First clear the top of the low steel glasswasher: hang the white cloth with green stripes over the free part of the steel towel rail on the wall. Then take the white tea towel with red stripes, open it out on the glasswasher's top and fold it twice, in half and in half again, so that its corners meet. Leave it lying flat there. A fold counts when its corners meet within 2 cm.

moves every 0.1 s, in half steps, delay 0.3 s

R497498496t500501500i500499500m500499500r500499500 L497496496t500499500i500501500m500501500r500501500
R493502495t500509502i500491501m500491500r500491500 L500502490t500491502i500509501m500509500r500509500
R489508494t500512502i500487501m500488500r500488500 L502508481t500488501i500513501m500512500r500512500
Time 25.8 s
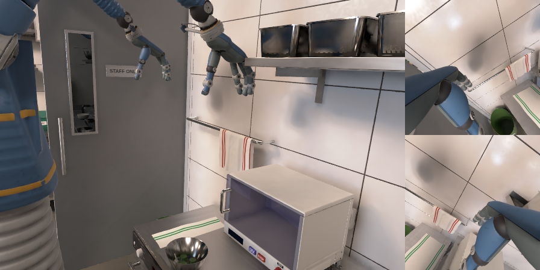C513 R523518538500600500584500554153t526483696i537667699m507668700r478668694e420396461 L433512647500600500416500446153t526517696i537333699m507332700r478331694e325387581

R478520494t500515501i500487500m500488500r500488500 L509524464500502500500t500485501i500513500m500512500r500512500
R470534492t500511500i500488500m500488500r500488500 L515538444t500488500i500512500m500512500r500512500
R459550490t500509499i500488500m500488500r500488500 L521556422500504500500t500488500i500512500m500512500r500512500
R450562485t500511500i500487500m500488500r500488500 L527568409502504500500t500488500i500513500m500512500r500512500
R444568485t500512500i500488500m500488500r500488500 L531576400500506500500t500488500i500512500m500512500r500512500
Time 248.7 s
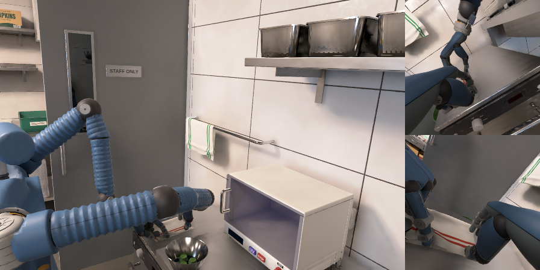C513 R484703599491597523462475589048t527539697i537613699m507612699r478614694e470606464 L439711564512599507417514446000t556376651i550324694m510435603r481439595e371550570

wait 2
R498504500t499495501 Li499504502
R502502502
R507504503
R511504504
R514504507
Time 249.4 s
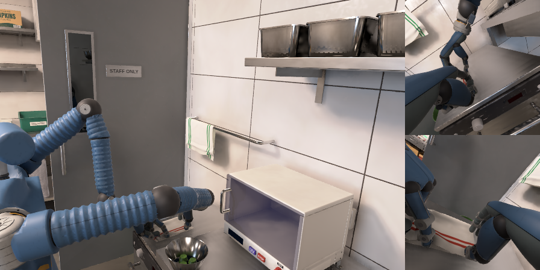C513 R484703599491597524462475589049t527537698i537613699m507612699r478614694e470606464 L439711564512599507417514446000t556376651i550324693m510435603r481439595e371550570

R516504507 Li500505502
R516502509t497496500
R516502509t496496500
R514502507t495497500
R511502506
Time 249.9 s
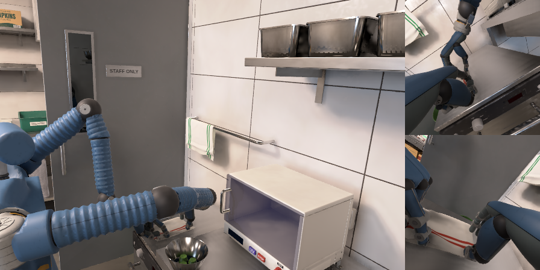C513 R487703601490597523463475589050t529536698i537613699m507612699r478614694e469608467 L439711564512599507417514446000t556376651i550324693m510435603r481439595e371550569

R507500505 Li499505502
R502500502t498499500
hold
Rt499500500
hold
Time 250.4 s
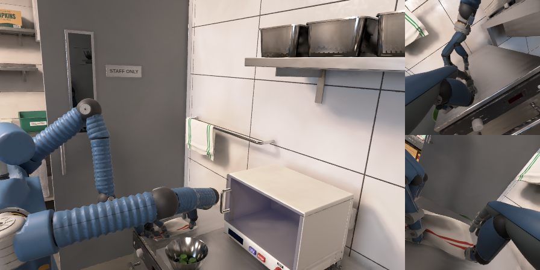C513 R490703602490597523463475589052t525535698i537613699m507612699r478614694e469610469 L439711564512599507417514446000t556376651i550324693m510435603r481439595e371549569

Rt501500500
R498494498500500500500 Li500506502
R498490500t501500500
R501482504502500502500
R508472509504502501500t501501500 Li499505502
R518470517507506503500
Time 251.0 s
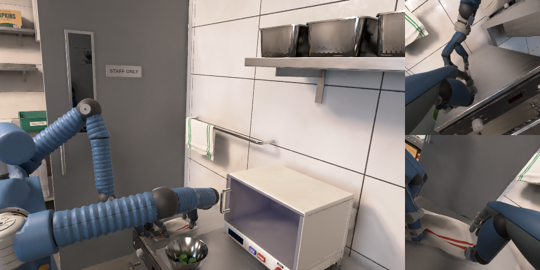C513 R490702602490597523463475589051t526536698i537613699m507612699r478614694e469609469 L439711564512599507417514446000t556376651i550325693m510435603r481439595e371549569

R528474527509510502500
R530484529509510504500
R525490526509508502500
R515494515506506501500
R505496507
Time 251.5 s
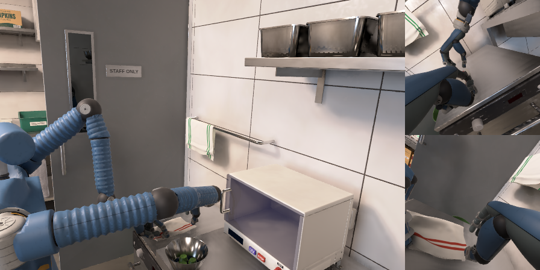C513 R495698607489595528467470590050t526536698i537613699m507612699r478614694e468611471 L439711564512599507417514446000t556376651i550325693m510435603r481439595e371549569

hold
hold
hold
R498500498 Li500504502
R498506500498500498500
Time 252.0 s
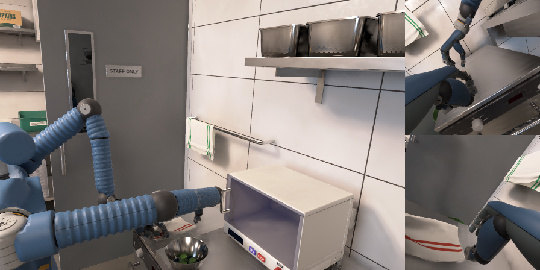C513 R497697609489594531470467589050t526536698i537613699m507612699r478614694e468613472 L439711564512599507417514446000t556376651i550325693m510435603r481439595e371549569

R498514500493500497500
R498518502493500497500 Li500504501
R498518502493500497500
R498512502495500497500
R498506500
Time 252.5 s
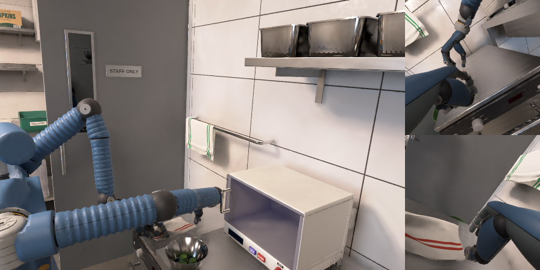C513 R498700609490595529469470590050t526536698i537613699m507612699r478614694e467614474 L439711564513599507417514446000t556376651i550325694m510435603r481439595e371549569

hold
hold
hold
hold
R496500499
R496502499498500500500
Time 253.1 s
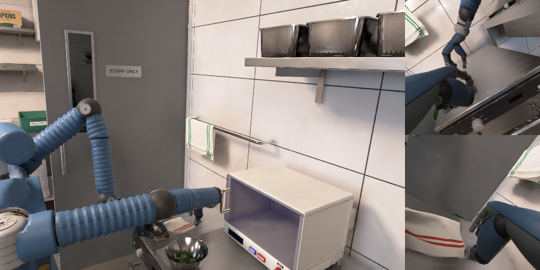C513 R498702609491596527469472591050t526536698i537613699m507612699r478614694e466615476 L439711564512599507417514446000t556376651i550325693m510435603r481439595e371549569

R496504499 Li500503501
hold
R498500498
R498500498
hold
hold
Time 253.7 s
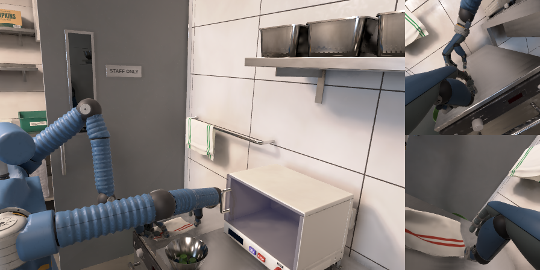C513 R498703609491596526469473591050t527537698i537613699m507612699r478614694e466615477 L439711564512599507417514446000t556376651i550324693m510435603r481439595e371549569

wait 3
R495498497
R495498495
R492498491
R492498489 Li499504502
R491498487
R491498487t500498500
R493498487
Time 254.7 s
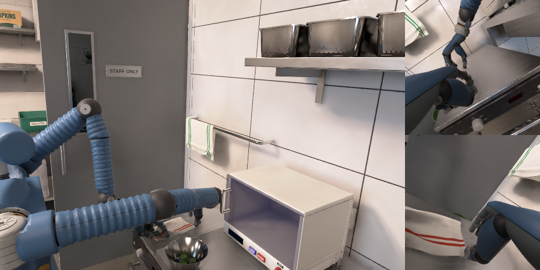C513 R498703608491596526469473591049t526538698i537613699m507612699r478614694e466614475 L439711564512599507417514446000t556376651i550324693m510435603r481439595e371549569

R493498487 Li500504501
R494498489
R492498491t500498501
hold
R495498497t501497501
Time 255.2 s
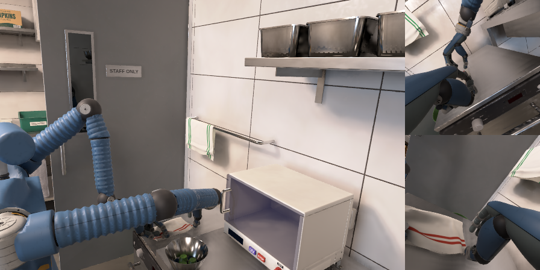C513 R497703606491596526469473591049t526538698i537613699m507612699r478614694e468612472 L439711564512599507417514446000t556376651i550325693m510435603r481439595e371549570

hold
hold
L496494499498500502500
L495488497499502504500
L495476497i500503501
L498466498
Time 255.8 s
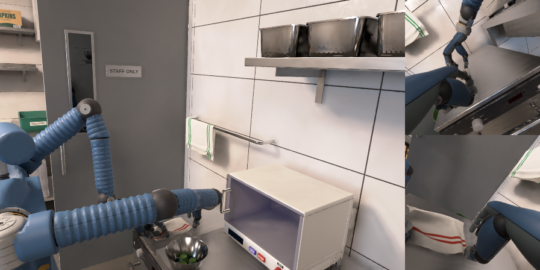C513 R496703605491596526469473591049t526537698i537613699m507612699r478614694e468612471 L439711564512599507417514446000t556376651i550325693m510435603r481439595e371549569

Rt500497500 L503462505499500504500i500498499
L505468513i500497499
L508484521499500504500i500497499
L507500523
L504510518
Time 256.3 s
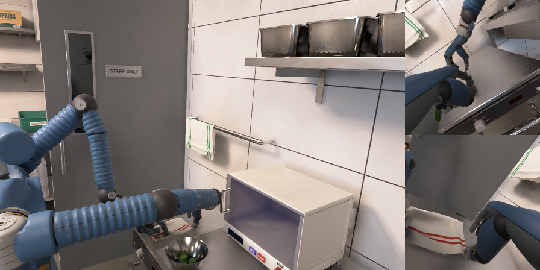C513 R496703605491596526469473591050t526536698i537613699m507612699r478614694e468612471 L440705565509599506416511447000t556376651i550326694m510435603r481439595e366543567

L498512511
L497508505
L498502500
hold
Rt500499500
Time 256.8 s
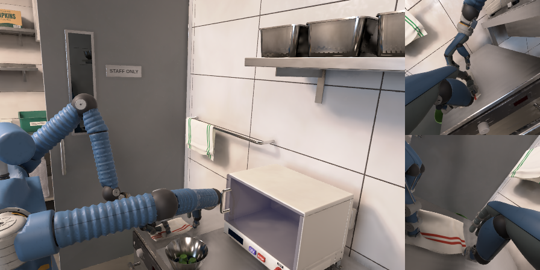C513 R496703605491596525469473591050t527536698i537613699m507612699r478614694e468612471 L440707568508600506416510447000t556376651i550325693m510435603r481439595e366544570

hold
L498498500
L500504498
L500510498502498498500
L501514496
L501516496501498496500
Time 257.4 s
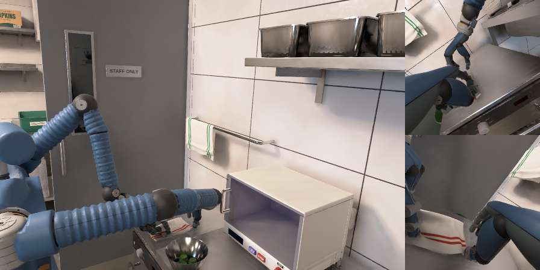C513 R496703605491596525469473591050t527537698i537613699m507612699r478614694e468612471 L441707568508599506416510447000t556376651i550325693m510435603r481439595e367545570

L501512496
L498508498
hold
L496502501
hold
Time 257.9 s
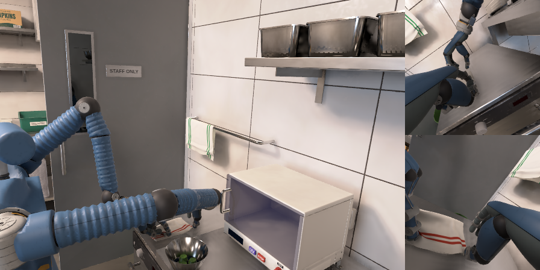C513 R496703605491596525469473591050t527537698i537613699m507612699r478614694e468612471 L442710567511599507417513446000t556376651i550324693m510435603r481439595e370548570

Rt500499501
Li500501501
hold
hold
Li500502501
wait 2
R498498502 Li500502500
R499498506
R502498510t499499499
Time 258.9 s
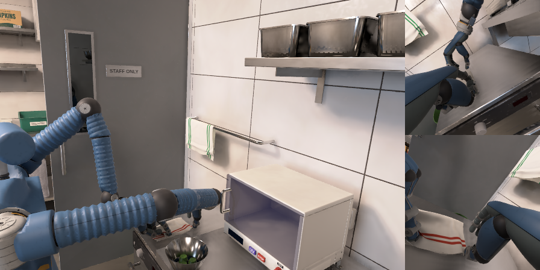C513 R496703605491596525469473591050t527537698i537613699m507612699r478614694e468612471 L442711567511599507417514446000t556376651i550324694m510435603r481439595e370549570

R503498514
R503498516
R502496518
R499496516 Li500503501
R495498515
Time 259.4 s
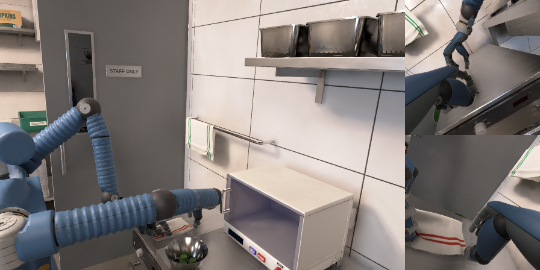C513 R497703607491596525469473591050t526536698i537613699m507612699r478614694e467614474 L442711567511599507417513446000t556376651i550324693m510435603r481439595e370549570

R491498514
R490498512t500501500
R492498510
R491498508
Rt500501501
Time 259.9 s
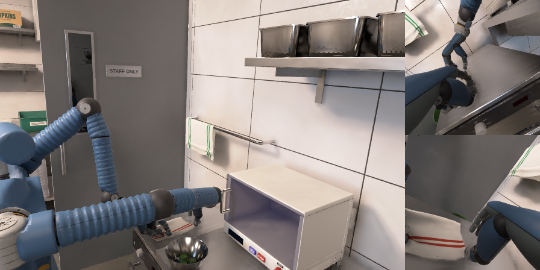C513 R497703611491596525469473591050t526536698i537613699m507612699r478614694e465616478 L442711567511599507417513446000t556376651i550324693m510435603r481439595e370549570

hold
hold
Li500502502
hold
hold
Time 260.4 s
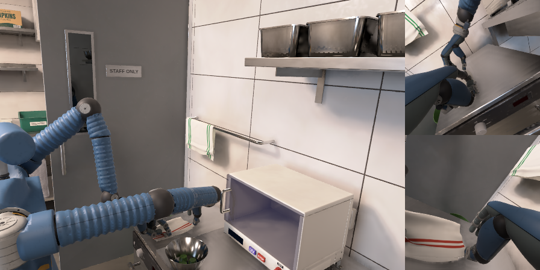C513 R496703612491596525469473591049t526537698i537613699m507612699r478614694e464616479 L442711567511599507417513446000t556376651i550324693m510435603r481439595e370549570

R496498503t501499500
R497498505 Li500502500
R495498507
R495500507
Rt499500499
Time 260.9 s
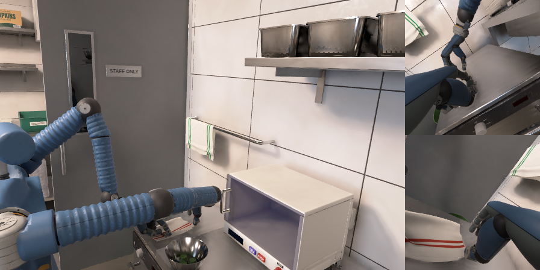C513 R496703613491596525469473591050t527537698i537613699m507612699r478614694e464616480 L442710567512599507417514446000t556376651i550325694m510435603r481439595e370549570

hold
R498498498
Li499502501
hold
R495496497500500500500
R496492499
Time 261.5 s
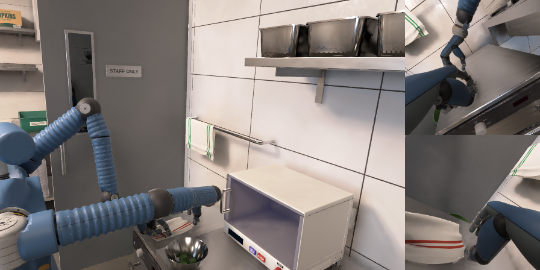C513 R496703614491596525469473591050t527537697i537613699m507612699r478614694e463617481 L442711567512599507417514446000t556376651i550324693m510435603r481439595e370549570

R498486498 Li500503500
R495476495
R491470487
R482474473502496500500
R476482460500494500500
R467490449500492500500
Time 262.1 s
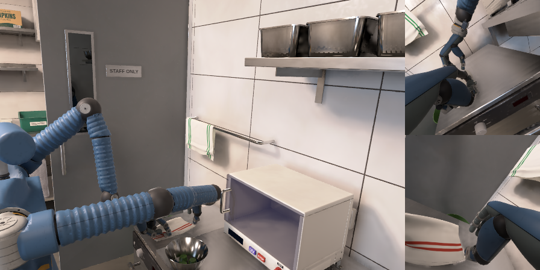C513 R496700613491596525469473591050t526537697i537613699m507612699r478614694e464614480 L442711568511599507417513446000t556376651i550325693m510435603r481439595e370549570

R465494446500490500500 Li500502501
R464496444500490500500
R465498448498490500500
R473498458498492502500 Li499502502
R480500471496492503500
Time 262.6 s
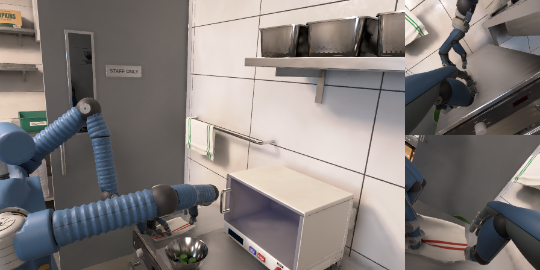C513 R489698603491596526464473589050t526537697i537613699m507612699r478614694e469606467 L442711567511599507417513446000t556376651i550325693m510435603r481439595e370549570

hold
R493498495
Li500501500
hold
R498496500500500500500 Li501501500
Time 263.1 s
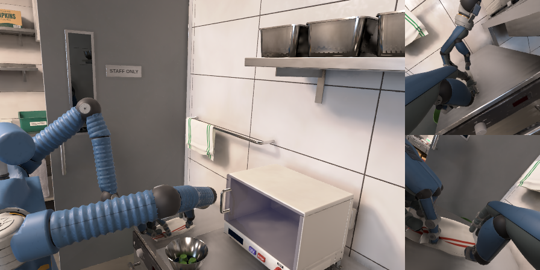C513 R486699597490596524460474588050t526537697i537613699m507612699r478614694e471604462 L442710567512599507417514446000t556376651i549325694m510435603r481439595e370549570

R498496498500498500500
R493498495500492500500
R488498490500486500500
R481500485500476500500
R474502481500466500500 Li500501500
R471504477500462500500
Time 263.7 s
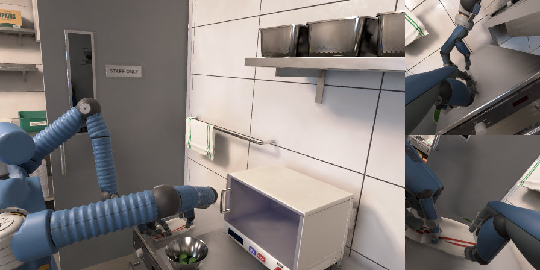C513 R485699596489596524458474587050t526537697i537613699m507612699r478614694e471605462 L442711567512599507417514446000t556376651i550325693m510435603r481439595e370549570

R471504477498460500500
R473504479498464500500
R474506481498468500500
R481510487498480498500
R488510492498490498500
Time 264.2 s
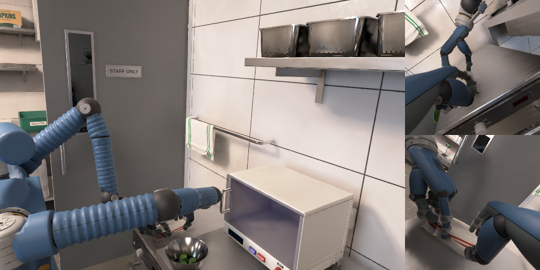C513 R480699591483596521436473572050t526537697i537613699m507612699r478614694e469612469 L442711567511599507417514446000t556376651i550324693m510435603r481439595e370549570

R495506497
R498502498498498500500
Li500501501
hold
Li500502501
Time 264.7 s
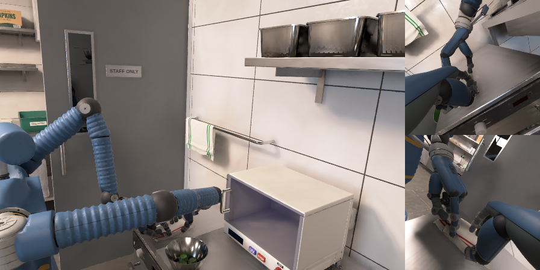C513 R477702589481596518427474564050t526537697i537613699m507612699r478614694e468614473 L442711567511599507417513446000t556376651i550324693m510435603r481439595e370549570

hold
hold
R496500499
R496504499500502500500
R495510497
R495512497
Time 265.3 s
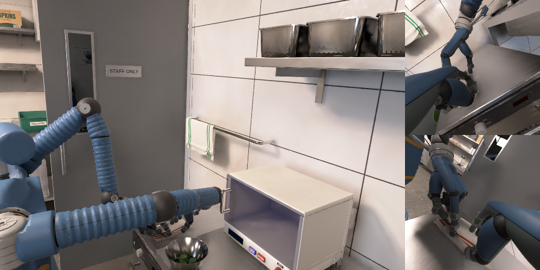C513 R477702589480597517427474563050t526537697i537613699m507612699r478614694e467615473 L442711567511599507417514446000t556376651i550324693m510435603r481439595e370549570

R495512497
R496510499t500499501
R496506499498500500500
hold
R494504499t501497501 Li499502501
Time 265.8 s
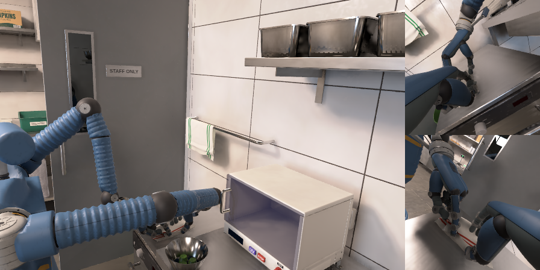C513 R477703589481597517428474564048t526539697i537613699m507612699r478614694e467615473 L442711567511599507417513446000t556376651i550324693m510435603r481439595e370549570

hold
Rt501496501
R496504499 Li500503500
hold
Rt501496501
Li500502501
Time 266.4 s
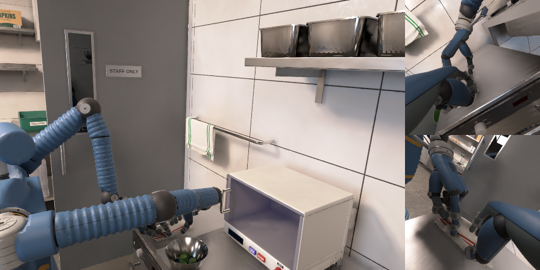C513 R477703589481597516428475564048t526538698i537613699m507612699r478614694e467615474 L442711567512599507417514446000t556376651i550324693m510435603r481439595e370549570

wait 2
L494500499
L489500498
Rt501496500 L487500494
L484500493
L482500493
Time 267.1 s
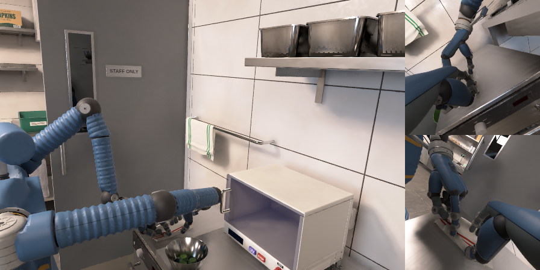C513 R477703589481597516428475564049t526538698i537613699m507612699r478614694e467615474 L441711567511599507417513446000t556376651i550324693m510435603r481439595e370549570

Rt501495501 L485500495
L487500496i499502502
L491500498
hold
hold
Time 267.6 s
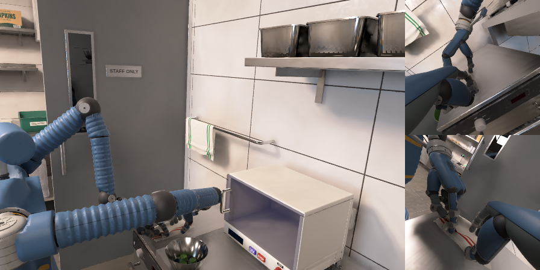C513 R477703589481597516428475564050t526537698i537613699m507612699r478614694e467615474 L439711566511599507417513446000t556376651i550324693m510435603r481439595e370548570

Li500504501
hold
Li500504501
hold
L494500499i499504501
L491500498
L489500494i499504501
L486500493
L484500491i500504501
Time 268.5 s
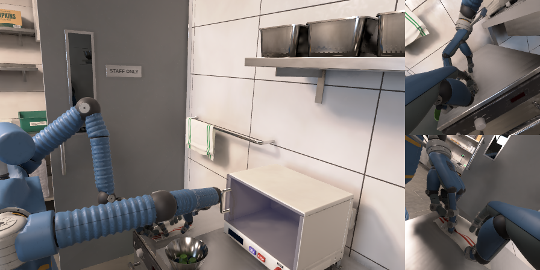C513 R477703589481597516428475564050t526537698i537613699m507612699r478614694e467615474 L438711566511599507417513446000t556376651i550324693m510435603r481439595e370548570

L484500491
L486500491
L488500492
Rt500495501
L493500497
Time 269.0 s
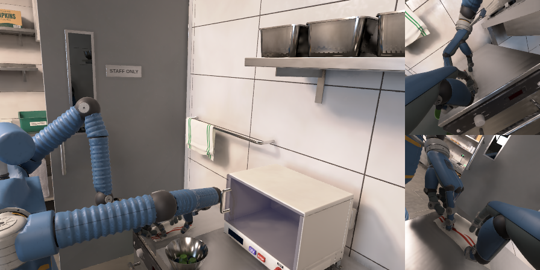C513 R477703589481597516428475564050t527537698i537613699m507612699r478614694e467615474 L435711564511599507417513446000t556376651i550325693m510435603r481439595e370548569

Li500503502
hold
Li500503502
Li500503501
hold
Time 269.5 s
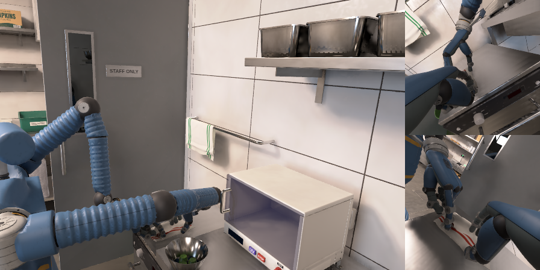C513 R477703589481597516428475564050t526537698i537613699m507612699r478614694e467615474 L435711564511599507417513446000t556376651i550325694m510435603r481439595e370548569

L498500498499500504500
L498496500497500507500
L498492500494502511500
L498492502491502516500
L500490502489502518500
L500492502488500521500i500503501
L500492502488500521500
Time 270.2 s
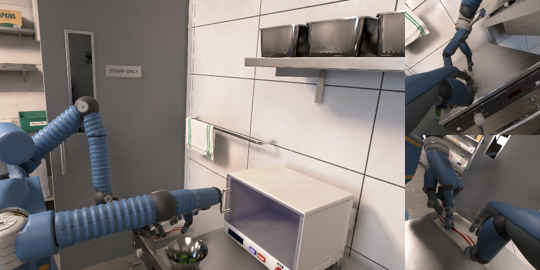C513 R477703589481597516428475564050t526537698i537613699m507612699r478614694e467615474 L435710564508600506416510446000t556376651i550324693m510435603r481439595e368545569

L500494502488500521500
L498496502488500521500
L498496502488500523500
L498498502488500523500
L496500501490502520500
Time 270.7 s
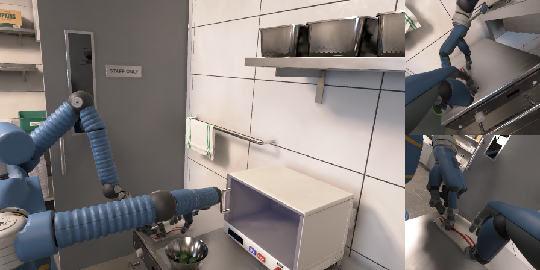C513 R477703589481597516428475564050t526537698i537613699m507612699r478614694e467615474 L435707564497600498416496446000t556376651i550324693m510435603r481439595e363540565

Rt501496501 L494504499491502516500i499503501
hold
L483512497498500509500i500503501
L477516498
L473516495i501502501
